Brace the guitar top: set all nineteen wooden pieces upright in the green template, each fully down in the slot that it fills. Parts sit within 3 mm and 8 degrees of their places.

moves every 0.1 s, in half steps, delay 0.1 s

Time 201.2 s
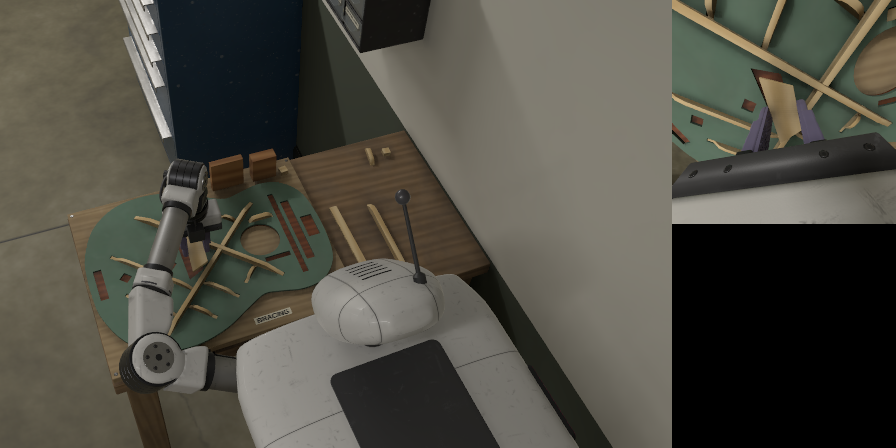C552 R447843500500600500593500536034e442802412

R490524504
R498518502
R502512500
R502506500
R500504500
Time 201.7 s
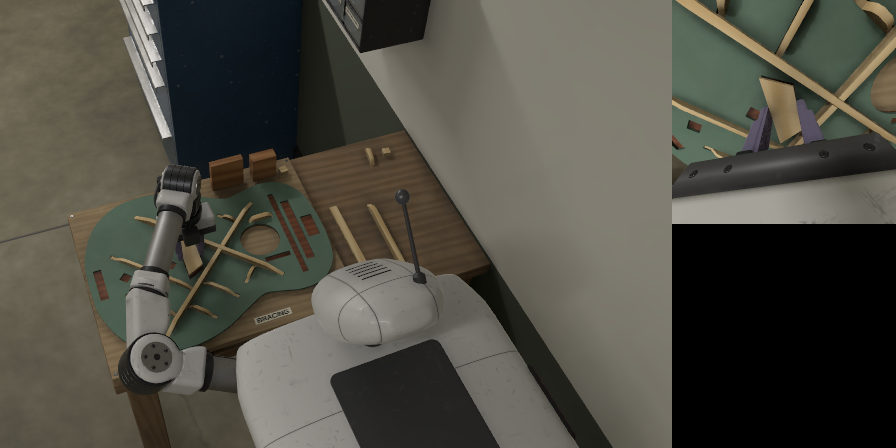C552 R445848501500600500592500539034e441804412

R500504500
R500506500
hold
R500502500
hold
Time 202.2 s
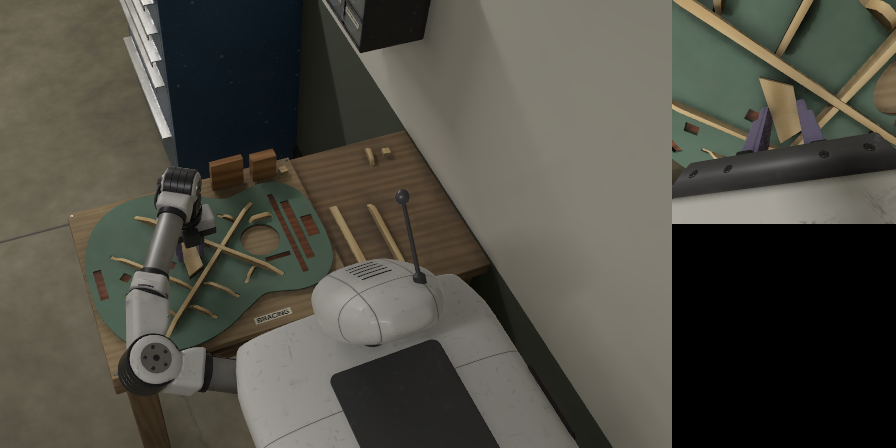C552 R445849501500600500592500539034e441805412

hold
hold
R500502500
R500504500
R500504500
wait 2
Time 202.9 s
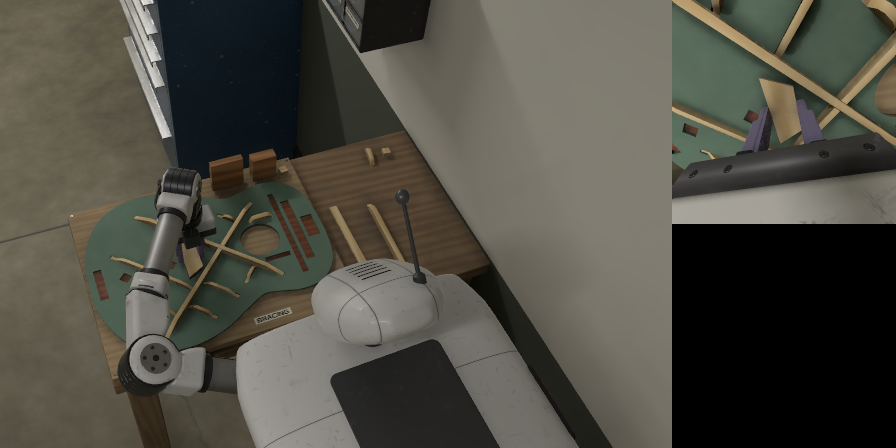C552 R445850501500600500592500539034e441805412

hold
hold
R502500498
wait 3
R500502500
hold
R500502500
hold
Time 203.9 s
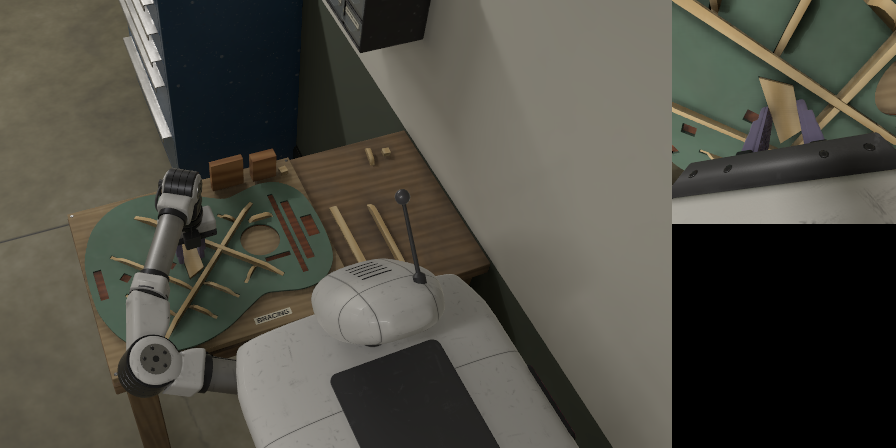C552 R446850501500600500592500539034e441805411

R500502500
hold
R500502500
R500502500
R500504500
hold
R500500500
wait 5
R500500500500500500514
R500500500500500500506
hold
hold
hold
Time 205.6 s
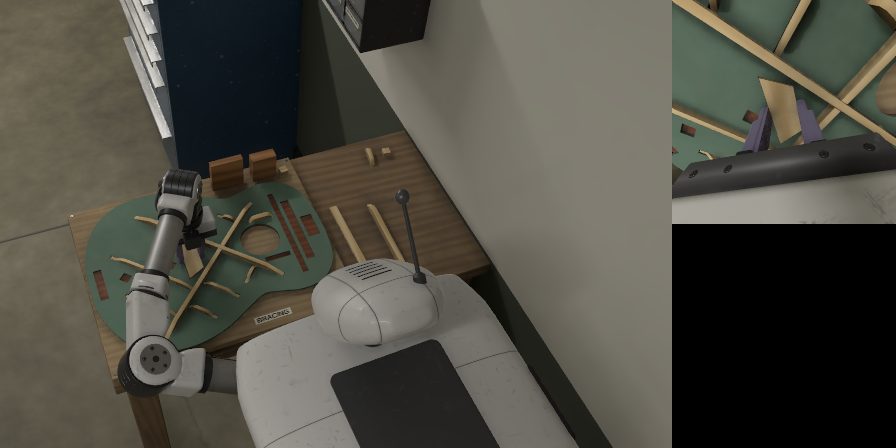C552 R446850501500600500592500539041e441805411

hold
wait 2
R500492500
R500482500
R504470500
R512462505
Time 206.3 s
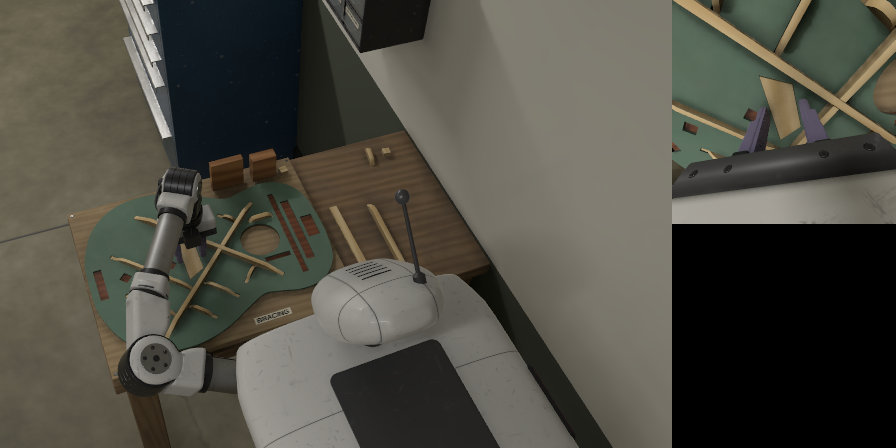C552 R446848501500600500592500539040e441803412

R534468511
R557480518
R577490525
R589498530500500500486e500492542
R593500532e500496550
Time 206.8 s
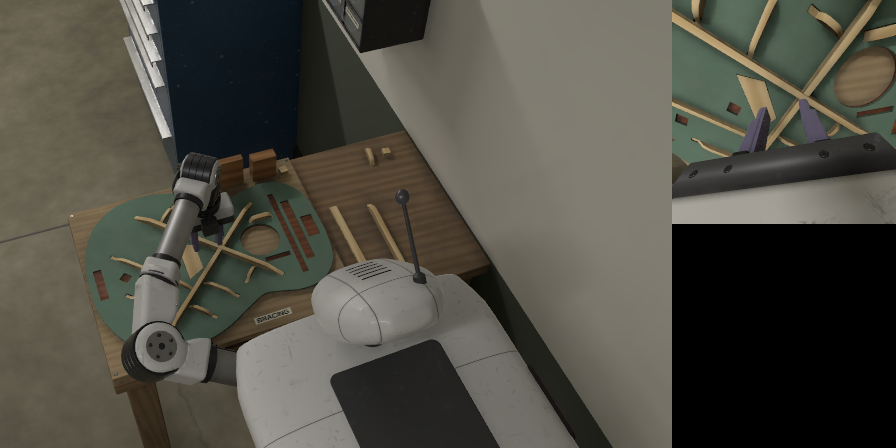C552 R460842505500600500592500539040e443799419

R593500532e496506558
R593500530e495512566
R593502530e503502566
R593500532e511492567
R593500530e511506577
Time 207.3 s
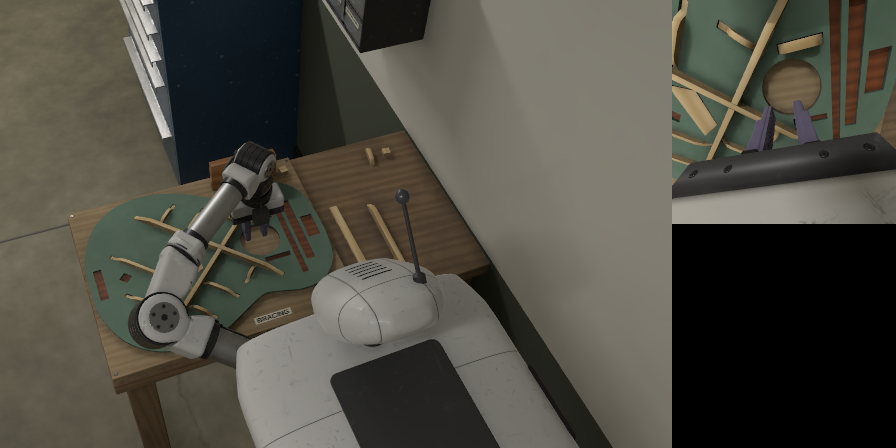C552 R485842513499600500592501539026e444799436

R593500530e515508579
R591502530e523494573
R591500530e527498579
R591500532e528510585
R591500532e537504582
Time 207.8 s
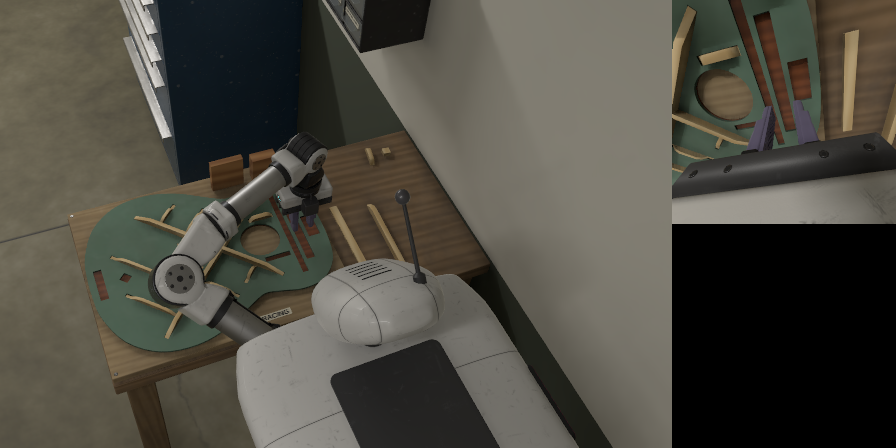C552 R510842521499600500592501539026e450800458

R589502530500498498500
R577510525e537500562
R557524520e524528559
R532534511e508538540
R512538505
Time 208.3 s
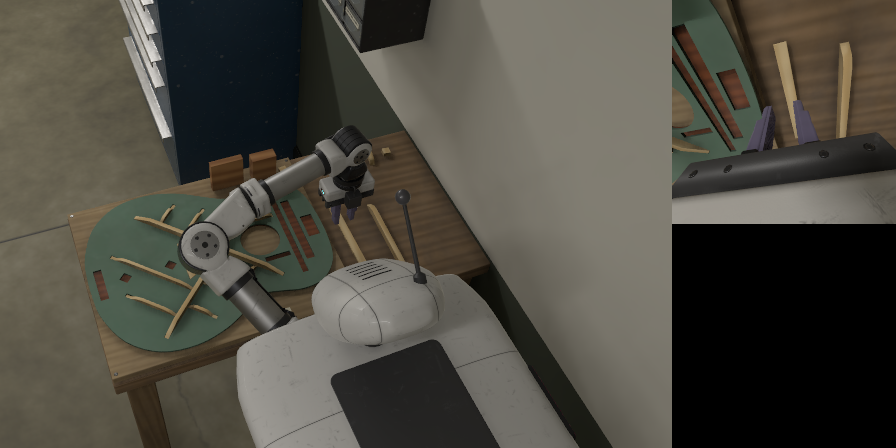C552 R530845527500600500592500540026e458803474

R502530500
R500518500
R500508500
hold
hold
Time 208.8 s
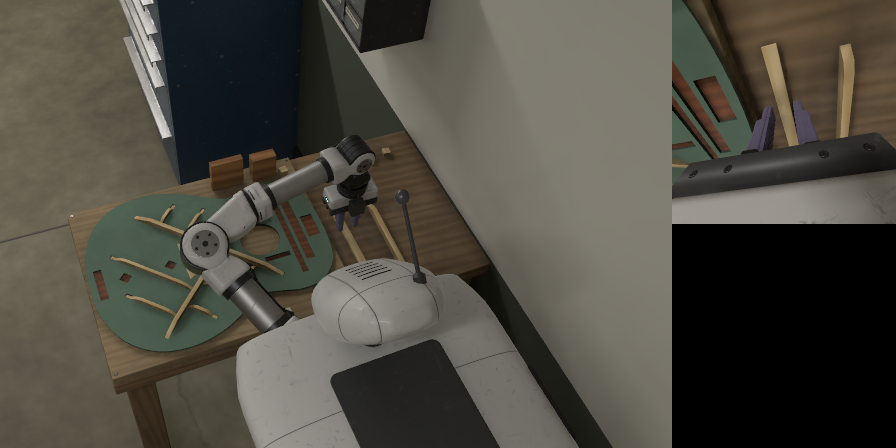C552 R530851528500600500592500540026e458805475

R500502500
R500504500
R500508500
R500510500
R500510500500500502500
R500508500
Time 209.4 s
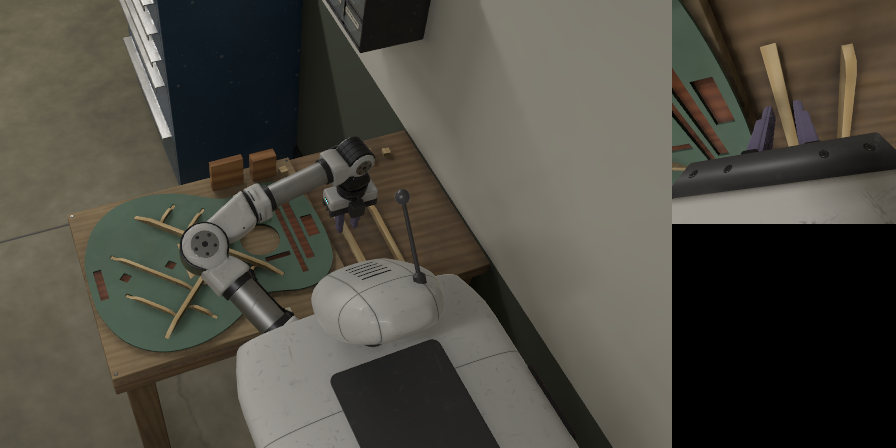C552 R530853528500600500592500540026e457806475

R500508500
R498510500
R498510500
R500510500
R502508498
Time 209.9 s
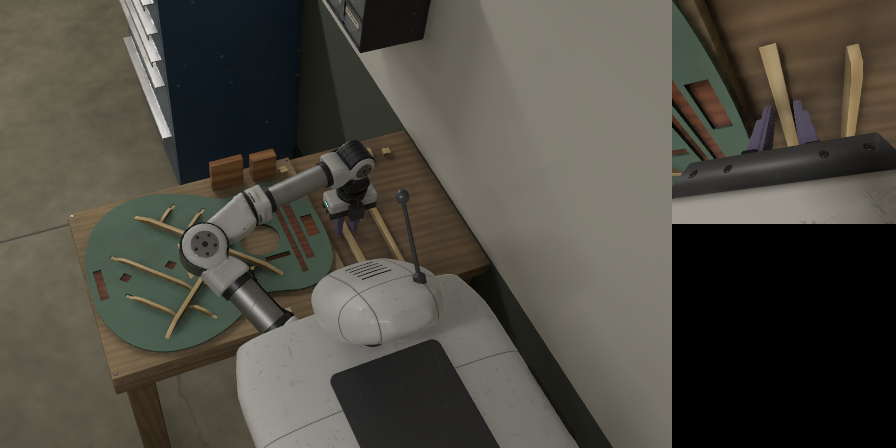C552 R530855528499600500592500540026e457807475

R500506498
R500502500
hold
R500500500500500500474
R500500500
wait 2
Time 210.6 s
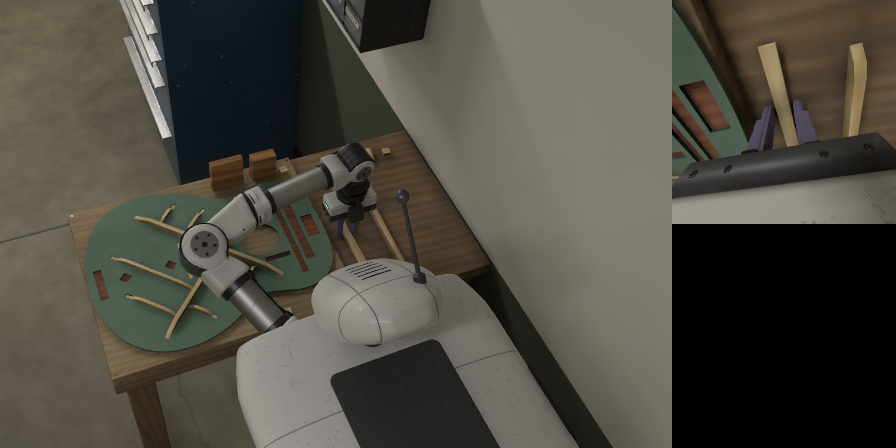C552 R530856527499600500592501540026e457807475

hold
hold
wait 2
R500494500
R500486500
R500474500
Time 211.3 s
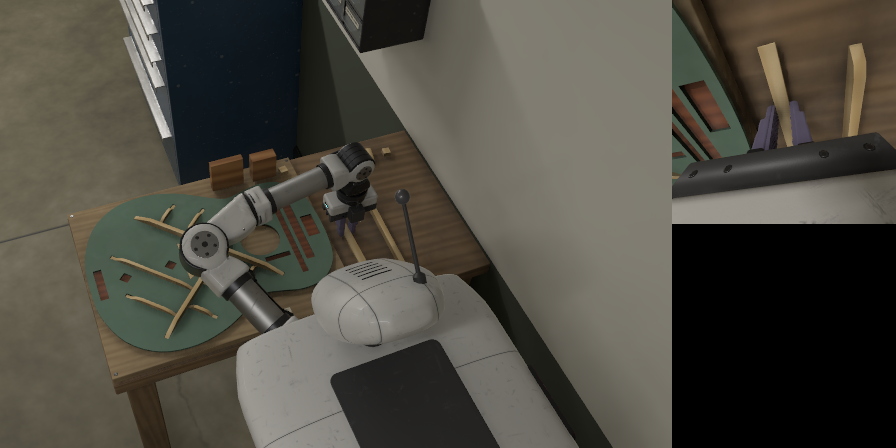C552 R530855528499600500592500540017e457806475

R498466500
R492458500
R480454499
R456468498
R434486495
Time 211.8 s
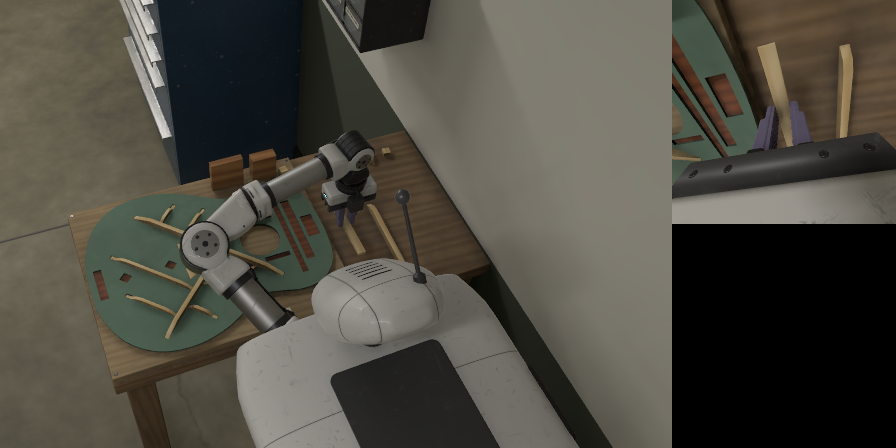C552 R525845527499600500592501540017e456803471

R422496495
R422498495500502500500e466522459
R430500495
R440504497
R454508498
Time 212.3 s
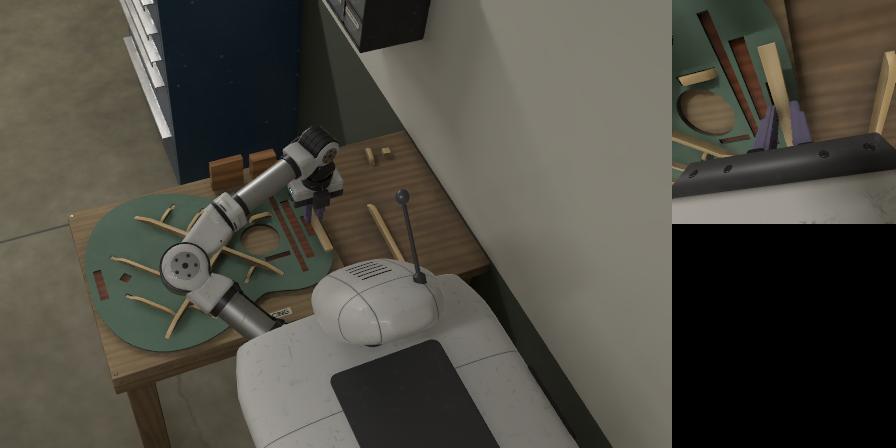C552 R508844526500600500592500539017e448807460

R466514497
R480516497
R494514500
R500510500
R500508500
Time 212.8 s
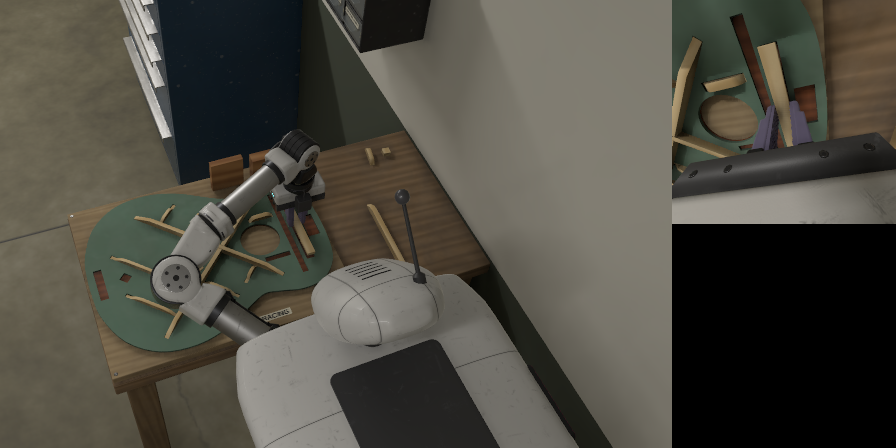C552 R502848526499600500592500539017e446810458

R500506500
R500504500
R500504500
R500504500
hold
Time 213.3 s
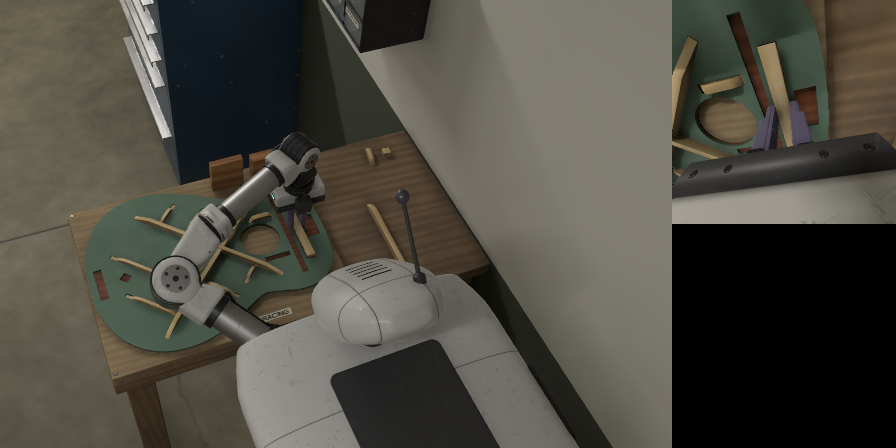C552 R501849526500600500592500539017e445810458

hold
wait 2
R500502500
R500504500
hold
R500502500
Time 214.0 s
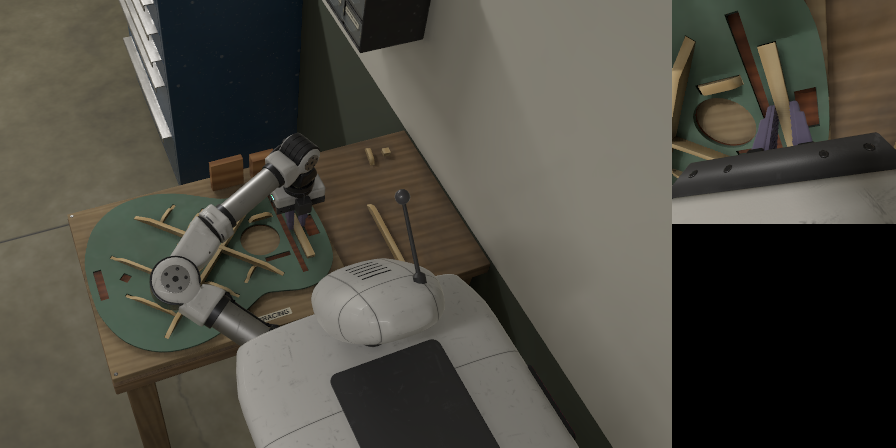C552 R501850526500600500592500539017e445811458

R500502500
hold
R500502500
R500504500
hold
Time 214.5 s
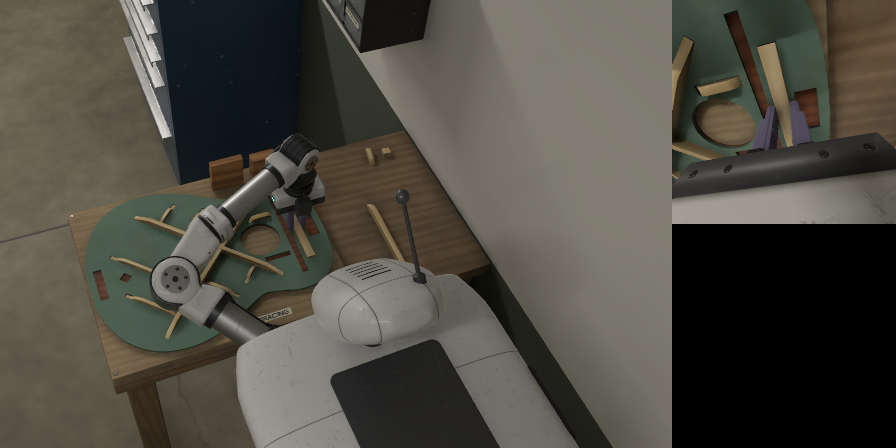C552 R502850526500600500592500539017e445811458

R500504500
R500500500
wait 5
R500500500500500500515
R500500500500500500507
hold
hold
hold
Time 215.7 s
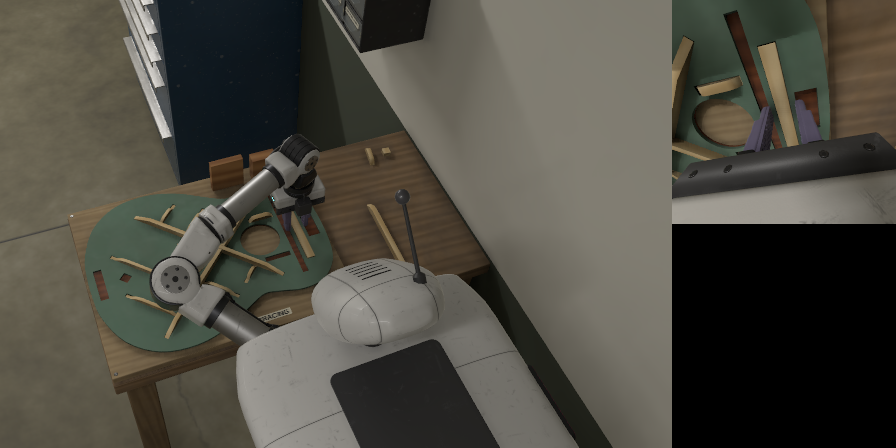C552 R502850526500600500592500539032e445811458

hold
hold
hold
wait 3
R500492500
R502484500
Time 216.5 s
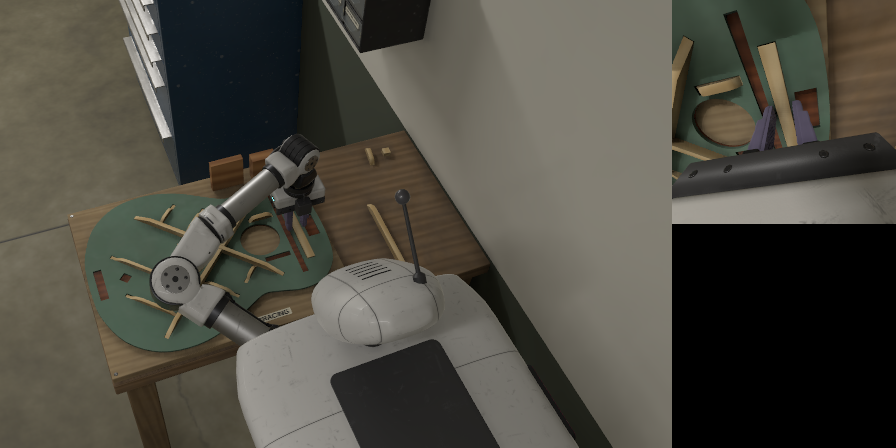C552 R501850526500600500592500539024e445810458

R510472500
R522468503
R544476504
R564488505500502500500
R582496505
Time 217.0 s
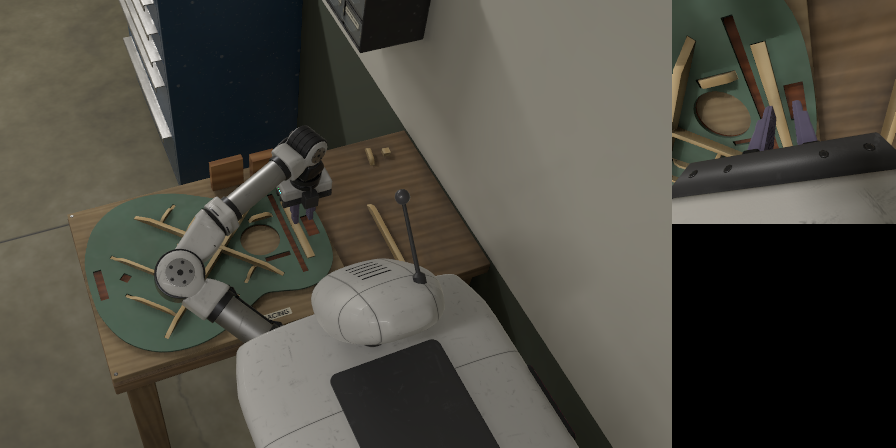C552 R510844527500600500592500539024e450806463

R592500508500502500497
R596500506
R596500506
R596500506
R594500506500502498500e554492556
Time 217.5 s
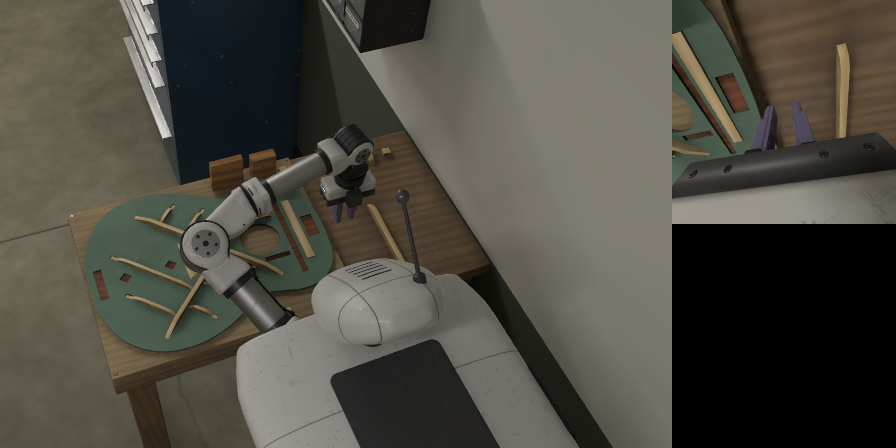C552 R533844528499600500593501538021e463800477

R584504506
R570512507
R546522504
R526528503
R510526502
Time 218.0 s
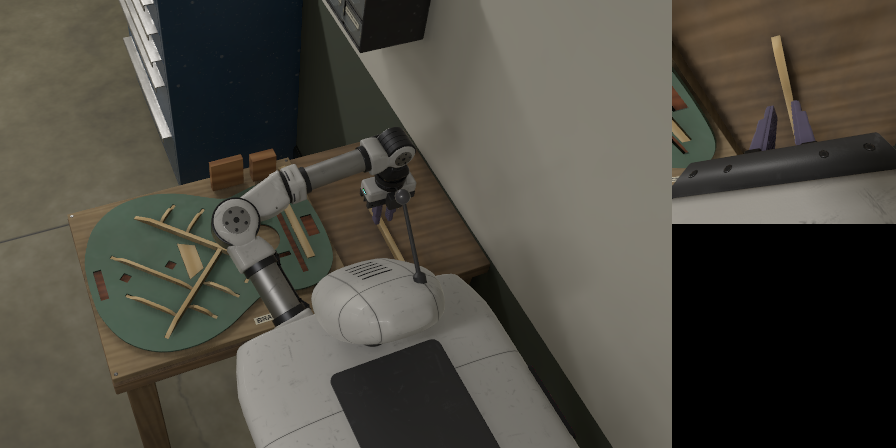C552 R551847529500600500593500537021e472800486

R502518500
hold
R500502500
hold
hold
hold
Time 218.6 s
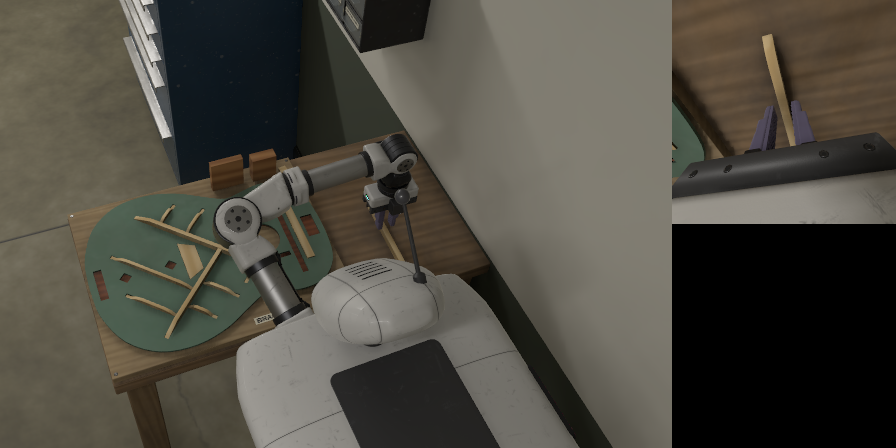C552 R552850529500600500593500537021e472801487

R500504500
R500508500
R500510502
R498510502
R498510500
R498510500
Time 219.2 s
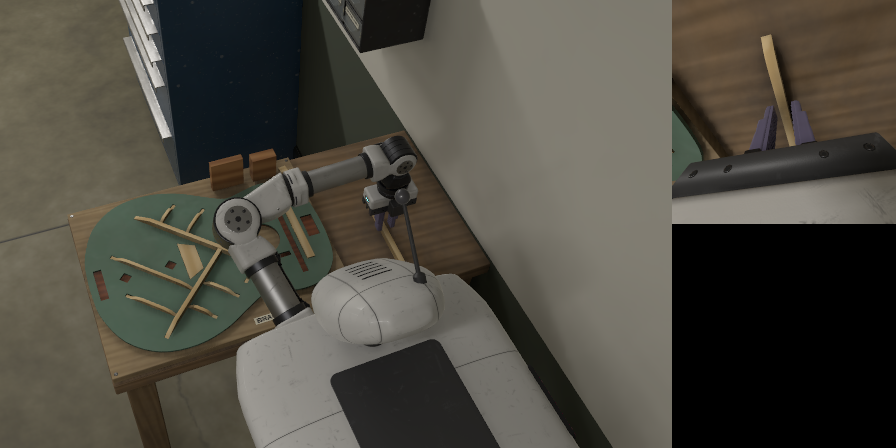C552 R552853529500600500593500537021e472802487

R500510500
R500510500
hold
hold
R502500500500500500479
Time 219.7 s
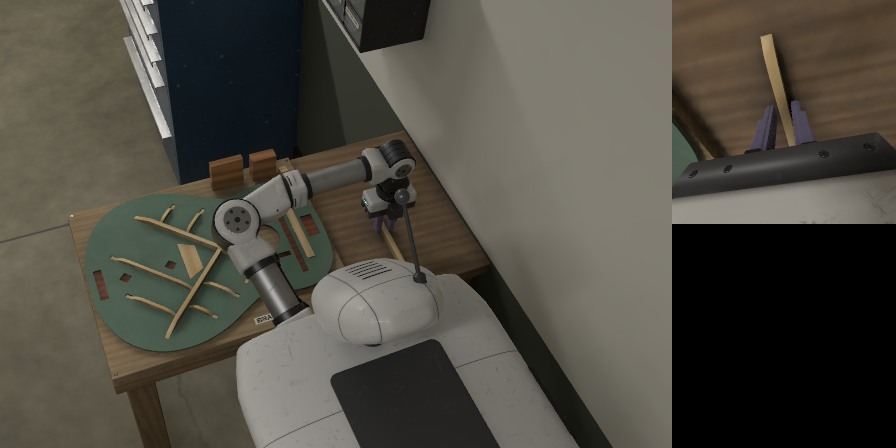C552 R552854529500600500593500537021e471803487

hold
R500500500
hold
hold
hold
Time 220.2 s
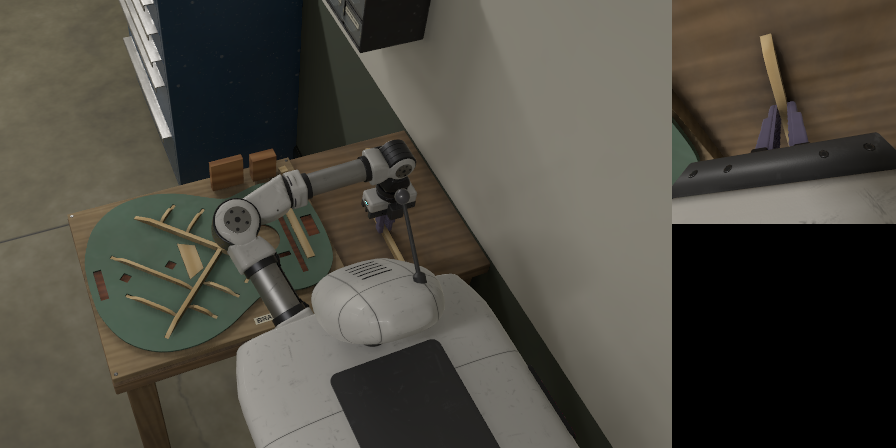C552 R552854529500600500593500537011e472803487

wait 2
R500494500
R500486500
R500474500
R498464502
R490456502
R480454499
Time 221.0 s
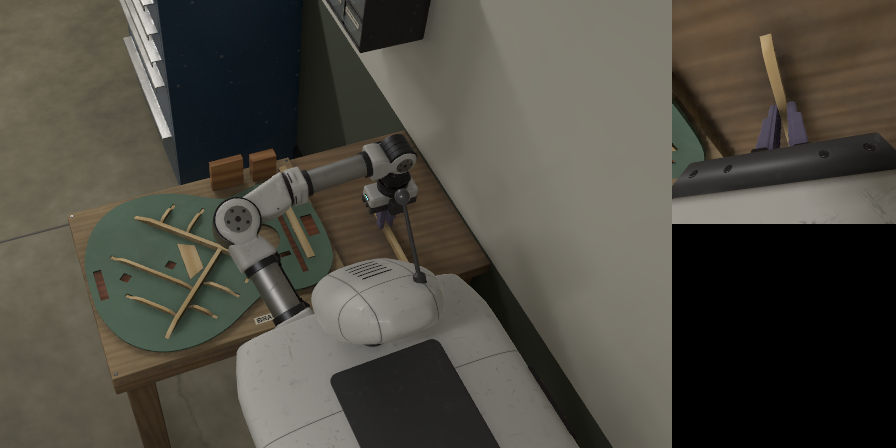C552 R552848530500600500593500537011e472799486

R454468498
R430486497
R416498496
R414500498e450520458
R414500498500498502500e454522458
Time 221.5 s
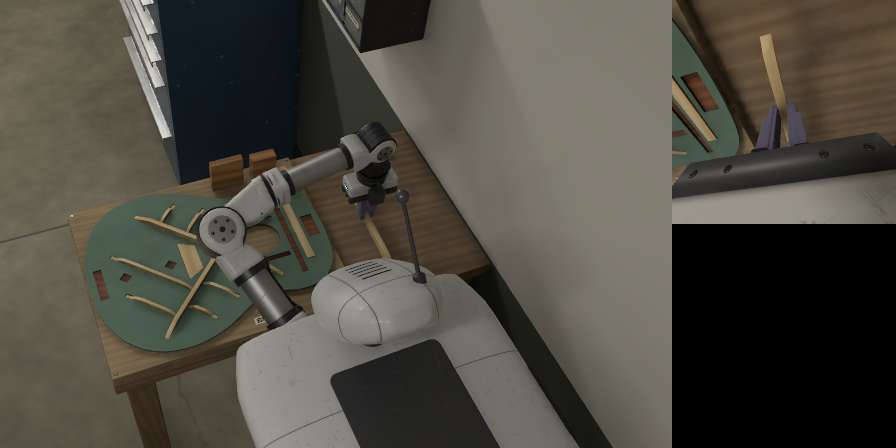C552 R533842529500600500593500537011e461801476

R414502498
R416502498
R416500498
R416500498500498500500
R418500499
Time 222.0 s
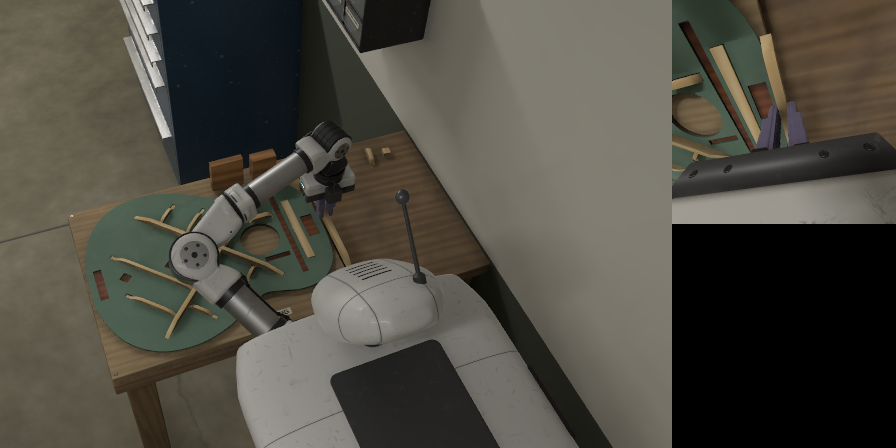C552 R513843529500600500593500538011e451805464

R428502499
R438502499
R450506498
R462510498
R480512499
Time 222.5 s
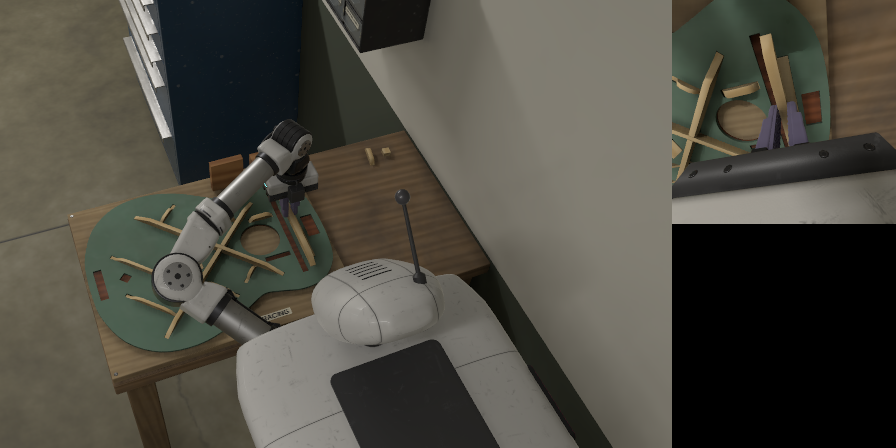C552 R496844529500600500592500539011e445809456

R494514500
R500510500
R500506500
R500504500
R500504500
